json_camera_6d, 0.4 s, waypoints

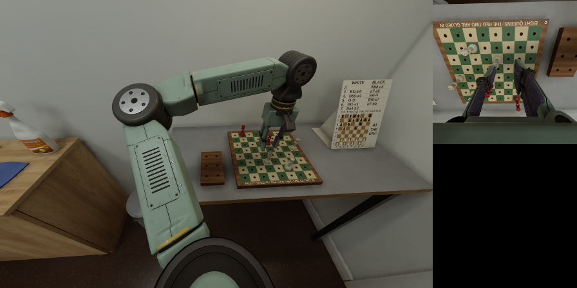R 188 -3 516, 0 72 69, -100 3 -2, 36. Base. Camera 487, 0 -73 -68
{"arm": {"position": [0.188, -0.003, 0.516], "rotation": [0.032, 0.690, -0.723, -0.999, 0.026, -0.020], "gripper": 0.036}, "base": [0.000, 0.000, 0.000]}

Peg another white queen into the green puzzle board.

{"arm": {"position": [0.055, 0.019, 0.469], "rotation": [0.032, 0.686, -0.727, -0.999, 0.024, -0.022], "gripper": 0.036}, "base": [0.000, 0.000, 0.000]}
